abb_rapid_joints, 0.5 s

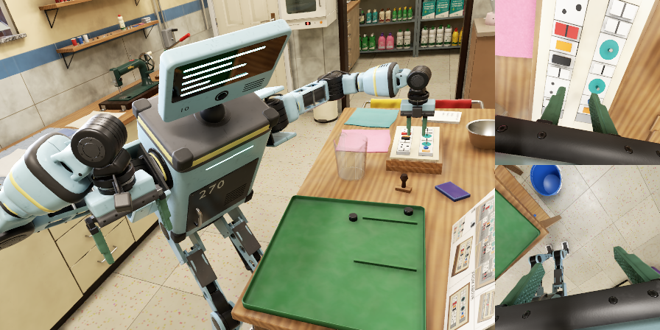R joints 163 68 -95 111 -60 116 -130, 380 -360 337, 0 0 -100, 0 -100 0, 110. L joints 133 99 -96 80 86 -95 -83, 324 721 107, 0 2 -100, 89 45 1, 38. Torso joints 363. Base. Camera 972 -484 757, -73 49 -48, 62 77 -16
T_ROB_R: MoveAbsJ [163.3,67.6,-94.8,111.1,-60.1,116.0,-130.1], vmax, fine, tool0;
T_ROB_R: g_MoveTo 110.0;
T_ROB_L: MoveAbsJ [132.5,99.5,-96.1,79.5,86.0,-95.4,-83.0], vmax, fine, tool0;
T_ROB_L: g_MoveTo 37.8;
Set_torso [363.4];
Set_base [0.0,0.0,0.0];

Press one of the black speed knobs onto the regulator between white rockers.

T_ROB_R: MoveAbsJ [163.3,67.6,-94.9,111.1,-60.2,115.9,-130.1], vmax, fine, tool0;
T_ROB_L: MoveAbsJ [129.3,95.0,-93.7,96.4,89.1,-95.1,-61.7], vmax, fine, tool0;
T_ROB_L: g_MoveTo 40.0;
Set_base [-0.1,0.0,0.0];
